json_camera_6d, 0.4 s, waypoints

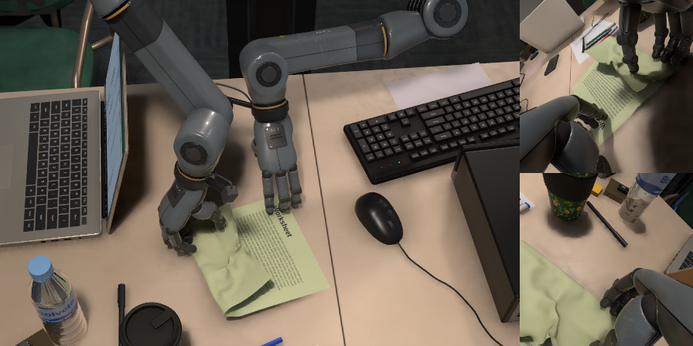R -98 106 1377, 39 47 80, -84 53 10, 46, tips 16 15 124, 26 78 125, 6 78 125, -15 78 121. L 14 12 1452, -2 50 87, -26 -84 47, 96, tips 17 13 122, 29 -106 123, 6 -107 125, -18 -107 121. Camera 1202, 0 -59 -81
{"right": {"position": [-0.098, 0.106, 1.377], "rotation": [0.373, 0.710, -0.598, -0.844, 0.527, 0.100], "gripper": 0.046, "thumb": [0.016, 0.015, 0.124], "index": [0.026, 0.078, 0.125], "middle": [0.006, 0.078, 0.125], "ring": [-0.015, 0.078, 0.121]}, "left": {"position": [0.014, 0.012, 1.452], "rotation": [-0.964, 0.218, -0.152, -0.265, -0.840, 0.473], "gripper": 0.096, "thumb": [0.017, 0.013, 0.122], "index": [0.029, -0.106, 0.123], "middle": [0.006, -0.107, 0.125], "ring": [-0.018, -0.107, 0.121]}}

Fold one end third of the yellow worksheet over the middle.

{"right": {"position": [-0.102, 0.112, 1.384], "rotation": [0.384, 0.704, -0.597, -0.839, 0.536, 0.092], "gripper": 0.046, "thumb": [0.017, 0.015, 0.124], "index": [0.026, 0.078, 0.124], "middle": [0.006, 0.079, 0.125], "ring": [-0.015, 0.079, 0.122]}, "left": {"position": [0.015, 0.014, 1.458], "rotation": [-0.964, 0.218, -0.151, -0.263, -0.853, 0.451], "gripper": 0.096, "thumb": [0.017, 0.014, 0.121], "index": [0.029, -0.107, 0.124], "middle": [0.006, -0.106, 0.125], "ring": [-0.018, -0.107, 0.121]}}
